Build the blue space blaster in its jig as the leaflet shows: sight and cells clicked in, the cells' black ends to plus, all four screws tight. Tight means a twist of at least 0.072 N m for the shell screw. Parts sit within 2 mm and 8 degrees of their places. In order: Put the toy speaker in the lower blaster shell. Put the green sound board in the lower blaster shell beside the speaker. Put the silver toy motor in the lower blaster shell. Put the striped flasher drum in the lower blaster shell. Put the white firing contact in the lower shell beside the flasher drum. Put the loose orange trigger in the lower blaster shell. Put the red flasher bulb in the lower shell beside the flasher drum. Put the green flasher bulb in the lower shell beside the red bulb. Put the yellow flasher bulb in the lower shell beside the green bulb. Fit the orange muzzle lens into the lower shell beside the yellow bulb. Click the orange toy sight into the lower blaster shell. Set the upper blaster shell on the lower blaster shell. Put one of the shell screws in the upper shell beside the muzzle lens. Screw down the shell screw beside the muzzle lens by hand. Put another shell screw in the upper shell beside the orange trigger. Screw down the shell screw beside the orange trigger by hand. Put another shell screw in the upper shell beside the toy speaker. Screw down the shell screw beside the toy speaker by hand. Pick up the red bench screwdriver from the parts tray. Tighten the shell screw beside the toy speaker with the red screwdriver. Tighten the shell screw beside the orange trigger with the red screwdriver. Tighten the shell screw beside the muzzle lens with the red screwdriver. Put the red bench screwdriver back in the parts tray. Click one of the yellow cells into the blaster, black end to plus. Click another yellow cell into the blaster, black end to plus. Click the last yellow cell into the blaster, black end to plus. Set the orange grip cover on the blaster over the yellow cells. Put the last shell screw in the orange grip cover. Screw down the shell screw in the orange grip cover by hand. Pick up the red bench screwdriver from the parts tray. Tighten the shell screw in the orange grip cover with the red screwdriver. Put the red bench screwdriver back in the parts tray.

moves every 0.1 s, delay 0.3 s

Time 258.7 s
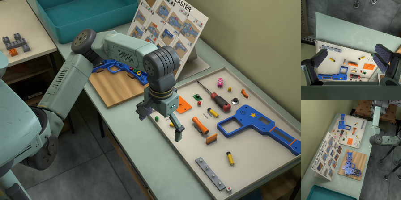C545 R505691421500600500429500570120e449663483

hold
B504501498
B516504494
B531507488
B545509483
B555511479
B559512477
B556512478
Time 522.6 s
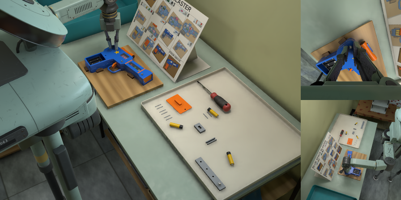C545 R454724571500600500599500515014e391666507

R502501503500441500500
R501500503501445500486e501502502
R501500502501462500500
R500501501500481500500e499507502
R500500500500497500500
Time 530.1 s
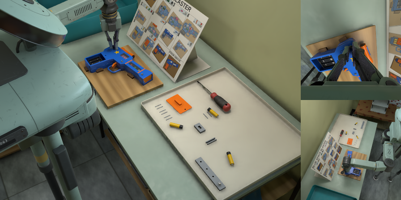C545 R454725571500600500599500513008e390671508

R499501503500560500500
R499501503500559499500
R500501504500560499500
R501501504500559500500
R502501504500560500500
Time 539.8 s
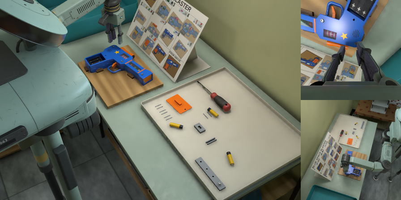C545 R458717572501600501416500554032e393677512

R549500461507486497500
R549500461507486497500
R550501461507485497500
R549501461507485498500
R549501460507485498500
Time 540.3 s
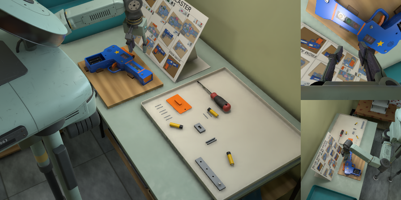C545 R485716552504599516404499529046e399673514

R549500461507486499500
R549500462508486499500
R549500461508486499500
R549501460508486500500
R549501461507485500500e574491489
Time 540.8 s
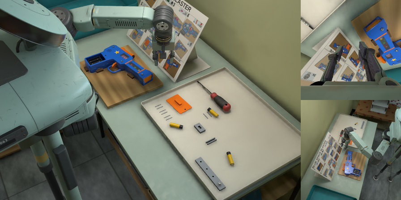C545 R512716531500595530400499503046e422662519

R549501461507485501500
R550501460508486501500
R549501460508486501500
R546502462507487502500
R544505464507487502500
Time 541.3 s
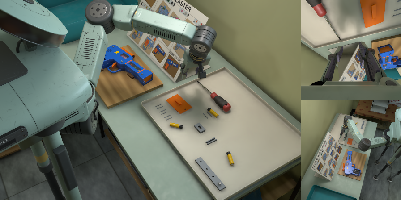C545 R538717512489590542403499476046e459656516

R536509470506490502500
R527513478504493501500
R515515488502496500500
R508515494501498500500
R502510499
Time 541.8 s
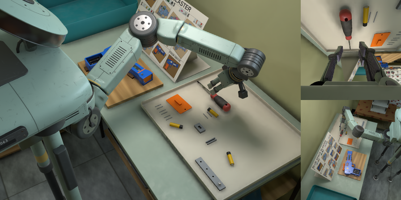C545 R562719493474583549411500454046e495659498

hold
R500500500
hold
hold
hold
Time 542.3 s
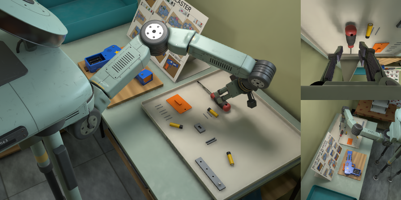C545 R566724490471582550414500450046e501663495

hold
R500507501
R500513501
R499518501
R499518500
R500517500
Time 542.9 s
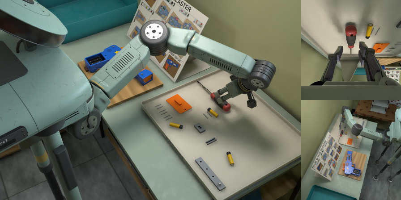C545 R566725490472582550413500450046e501663495

R500514499
R500510499
R500505500
R500502500
hold
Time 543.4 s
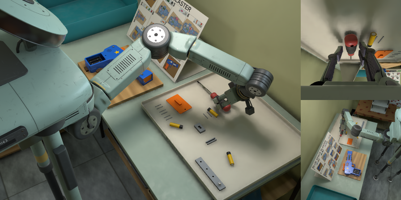C545 R566734490472582550413500450046e502668496

R500500500500500500460
R500500500500500500460
R500500500500500500460
R500500500500500500460
hold
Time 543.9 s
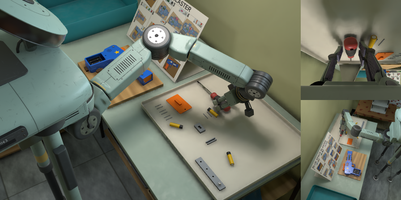C545 R566735490472582550413500450046e503668496

hold
hold
hold
hold
hold
